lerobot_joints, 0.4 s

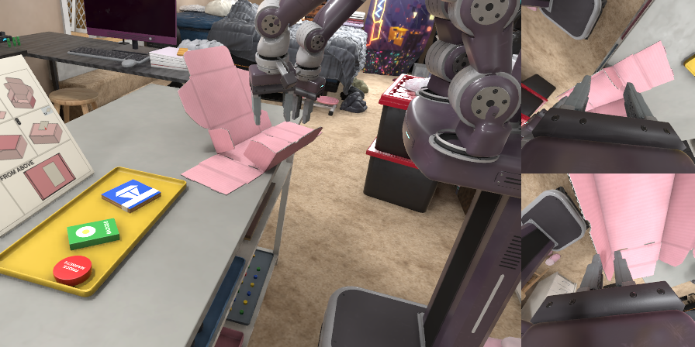R joints -25 21 31 89 -13 43 144, 428 -57 923, 1 -17 -99, 95 -32 6, 24. L joints 1 19 26 86 17 53 -75, 468 147 980, -5 -23 -97, 89 43 -15, 60. Torso joints 691. Base. Camera 287 980 1283, 20 -86 -47, -96 -27 10
{"right_j1.pos": -25.0, "right_j2.pos": 21.0, "right_j3.pos": 31.3, "right_j4.pos": 88.6, "right_j5.pos": -13.4, "right_j6.pos": 43.5, "right_j7.pos": 143.9, "right_grip.pos": 25, "left_j1.pos": 1.2, "left_j2.pos": 19.5, "left_j3.pos": 25.7, "left_j4.pos": 86.1, "left_j5.pos": 16.5, "left_j6.pos": 53.0, "left_j7.pos": -74.8, "left_grip.pos": 64, "t1.pos": 691.1, "forward.pos": 0.0, "left.pos": 0.0, "turn_left.pos": 0.0}

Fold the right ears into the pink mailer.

{"right_j1.pos": -23.1, "right_j2.pos": 18.8, "right_j3.pos": 32.0, "right_j4.pos": 91.2, "right_j5.pos": -10.7, "right_j6.pos": 40.5, "right_j7.pos": 135.5, "right_grip.pos": 21, "left_j1.pos": -1.7, "left_j2.pos": 21.3, "left_j3.pos": 25.5, "left_j4.pos": 84.3, "left_j5.pos": 15.1, "left_j6.pos": 52.5, "left_j7.pos": -75.6, "left_grip.pos": 66, "t1.pos": 691.1, "forward.pos": 0.0, "left.pos": 0.0, "turn_left.pos": 0.0}
